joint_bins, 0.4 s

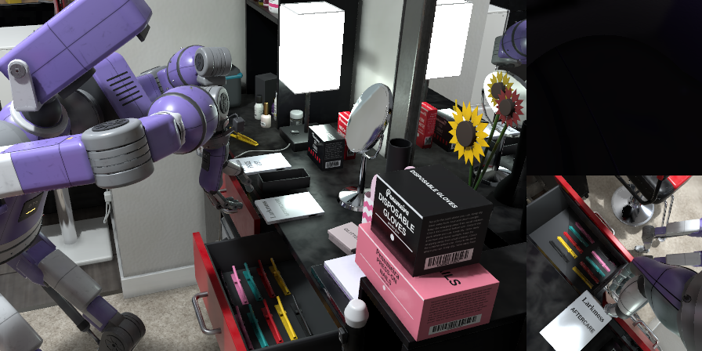R joints 140 -15 -93 85 -84 84 40, 423 234 184, 41 55 -73, -32 -66 -68, 27, tips 15 26 125, 21 67 125, 4 68 125, -12 69 122. L joints -18 66 81 138 106 -111 -90, 264 400 193, 31 40 -87, 41 77 50, 27, tips 15 -26 124, 21 -68 125, 4 -68 125, -12 -69 122. Torso joints 254. Camera 933 -679 797, -40 79 -47, 89 45 1

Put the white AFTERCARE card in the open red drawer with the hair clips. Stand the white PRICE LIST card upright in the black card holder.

97 126 127 125 100 120 171 72 128 128 128 128 128 128 128 128 128 128 128 128 93 126 119 135 96 150 80 72 128 128 128 128 128 128 128 128 128 128 128 128 130
